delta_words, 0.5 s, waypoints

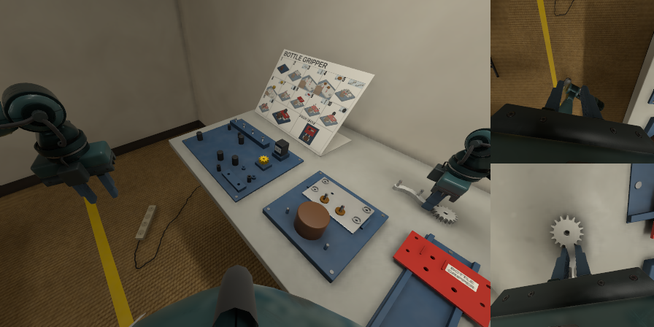R 516 444 325, 0 100 -1, -77 0 -63, 13. L -322 342 276, 0 100 0, 92 0 39, 32. Base. Head -2 42. Camera 1279, 0 67 74, 100 0 0

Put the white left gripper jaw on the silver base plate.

R left 14 up 29 near 1 ccw 5 close 13 B500500500
